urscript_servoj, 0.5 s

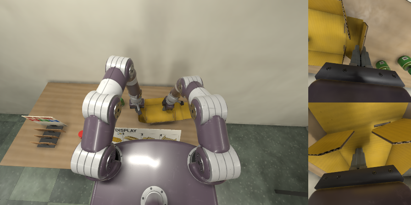R joints -9 67 36 55 37 26 -122, 474 -66 18, -3 26 -97, -99 -12 0, 0. L joints -10 58 19 93 -11 10 28, 429 130 79, 0 3 -100, -13 99 3, 7. Torso joints 855. Base. Camera 6 2 915, 51 1 -86, 3 -100 0
servoj([-0.1528, 1.1665, 0.6304, 0.9638, 0.6424, 0.4493, -2.1292]) # right
rq_move(255) # right
servoj([-0.1779, 1.0180, 0.3273, 1.6300, -0.1933, 0.1780, 0.4950]) # left
rq_move(236) # left
set_torso([0.855])
set_base([0.000, 0.000, 0.0000])

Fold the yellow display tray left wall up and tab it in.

servoj([-0.1519, 1.2050, 0.6235, 0.9359, 0.6466, 0.4510, -2.1363]) # right
servoj([-0.2945, 0.9853, 0.3302, 1.5793, -0.3354, 0.3041, 0.7457]) # left
set_torso([0.854])
set_base([0.000, 0.000, -0.0001])
